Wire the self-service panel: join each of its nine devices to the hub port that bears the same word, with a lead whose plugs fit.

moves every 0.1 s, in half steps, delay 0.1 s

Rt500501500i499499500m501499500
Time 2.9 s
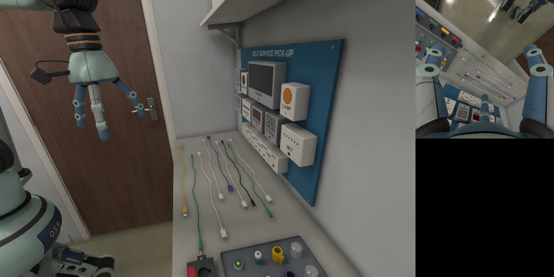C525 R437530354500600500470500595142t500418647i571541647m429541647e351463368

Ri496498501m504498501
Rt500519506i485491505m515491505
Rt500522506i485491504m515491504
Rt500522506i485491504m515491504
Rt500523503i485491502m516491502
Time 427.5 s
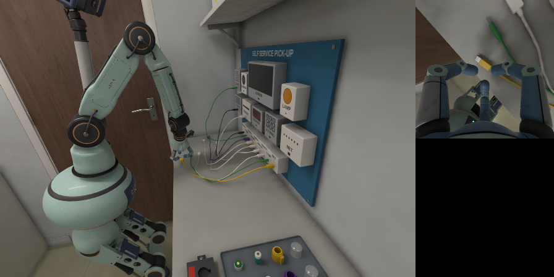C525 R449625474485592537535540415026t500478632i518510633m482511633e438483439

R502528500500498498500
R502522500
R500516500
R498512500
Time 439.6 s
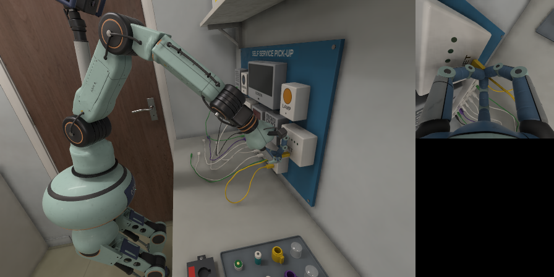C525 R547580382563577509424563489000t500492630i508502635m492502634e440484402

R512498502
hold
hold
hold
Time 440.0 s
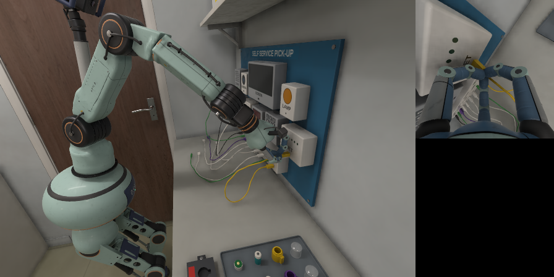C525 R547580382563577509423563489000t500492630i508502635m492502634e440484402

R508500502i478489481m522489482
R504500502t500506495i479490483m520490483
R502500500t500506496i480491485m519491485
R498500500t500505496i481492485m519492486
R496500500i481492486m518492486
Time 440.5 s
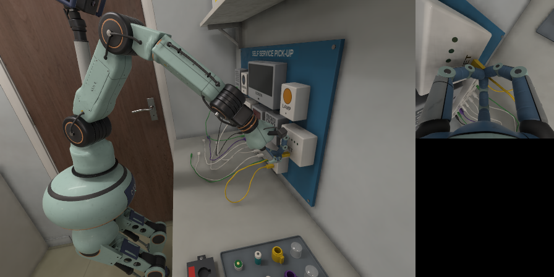C525 R547580382563577509424564489000t500491631i508501635m492501635e440483402

R494500500
R494500500i482493486m518493486
R494500500i482494486
R494498500m518494487
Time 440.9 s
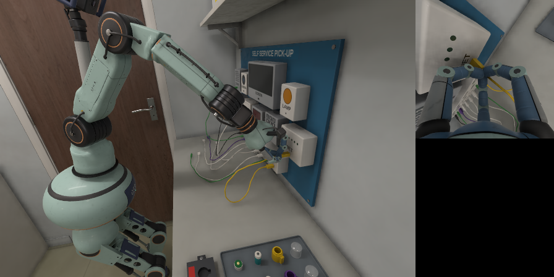C525 R546580382563577509424564489001t500490632i508500635m492500635e439483402

hold
hold
E502500
Rt500507495i482494486 E514501
E537503
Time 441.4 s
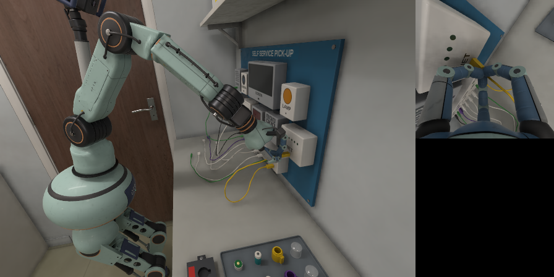C525 R546580382563577509424564489001t500490632i508500636m493500635e439483402

E567506
E597509
Rt500507495 E623511
E642512
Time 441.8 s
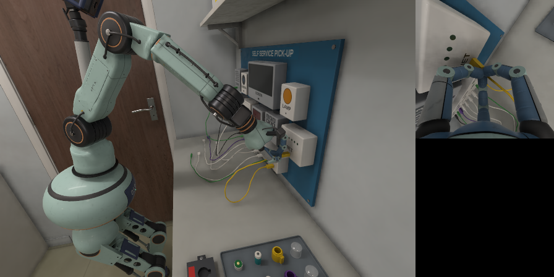C525 R546580382563577509424564489001t500490632i508500636m493499635e439483402

E654513
E657514
E653514
E641512
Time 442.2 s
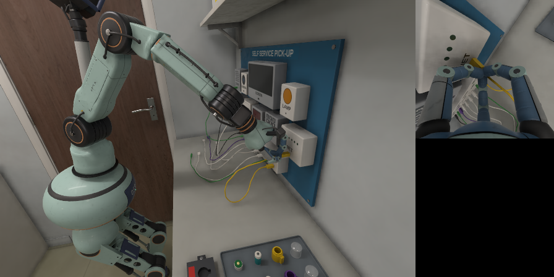C525 R546580382563577509424564489001t500490632i508500636m493499635e439483402

E619510
E592508
E559505
hold
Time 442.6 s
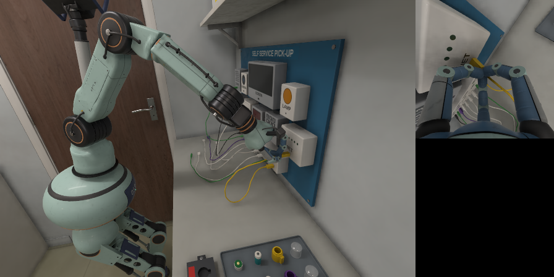C525 R546580382563577509424564489001t500490632i508500636m493499635e439483402

hold
hold
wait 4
E493500
E474498
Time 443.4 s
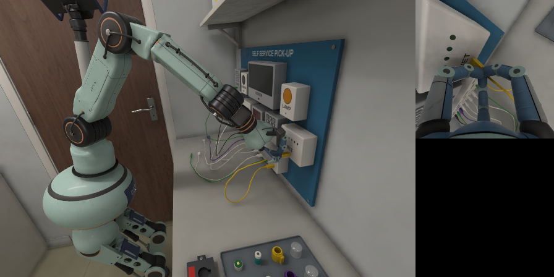C525 R546580382563577509424564489001t500490632i508500636m493499635e439483402

E446495
E414492
E386490
E364488
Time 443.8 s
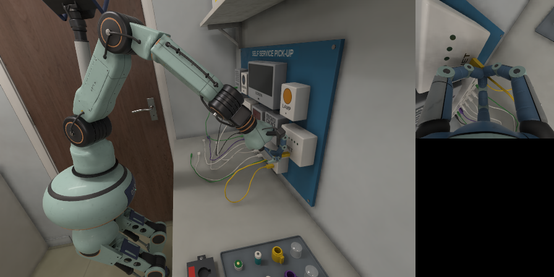C525 R546580382563577509424564489001t500490632i508499636m493499635e439483402

E349487
E342486
E342486
E353487
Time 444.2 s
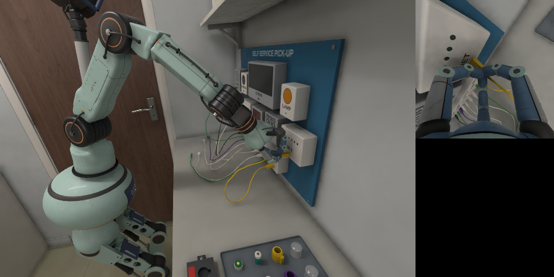C525 R546580382563577509424564489001t500490632i508499636m493499635e439483402

E372489
E397491
E428494
hold
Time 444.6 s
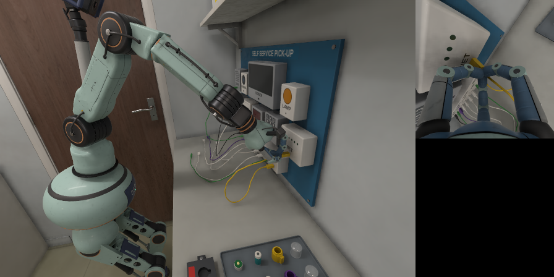C525 R546580382563577509424564489001t500490632i508499636m493499635e439483402

hold
hold
hold
hold
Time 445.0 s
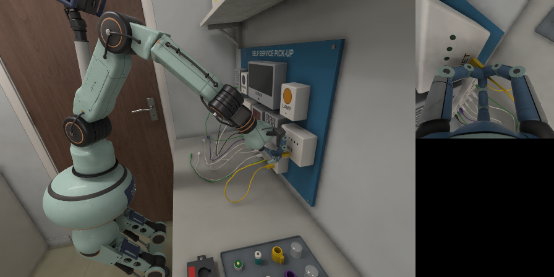C525 R546580382563577509424564489001t500490632i508499636m493499635e439483402

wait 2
Ri483494487m516494487
Rt500503497i490498491m510498491
Rt500499499i500503495m500503495
Rt500496501i505507497m495507497
Ri506507498m494507498
Ri505506500m495507500
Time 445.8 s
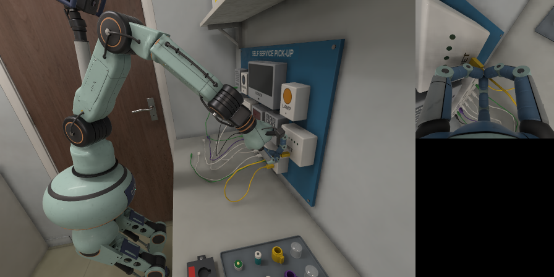C525 R545579382563577509424564489009t500487632i511505632m489505632e439483402

Ri502503500m498503500
Rm500501501
R498498500
R492492498i500499501
R482482498
